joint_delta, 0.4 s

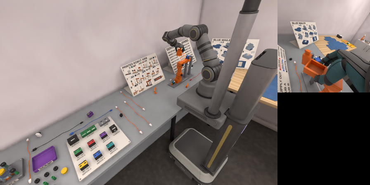R joints 14 32 5 79 135 -88 -24, 483 -224 301, 23 -38 -89, -84 -54 1, 28, tips 12 15 105, 21 55 105, 5 56 106. Torso joints 584. Base. Camera -235 761 785, 66 -43 -62, -61 -78 -11

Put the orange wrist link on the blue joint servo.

R575587457362551420518485t502531490i497485495m499484493 B500500500
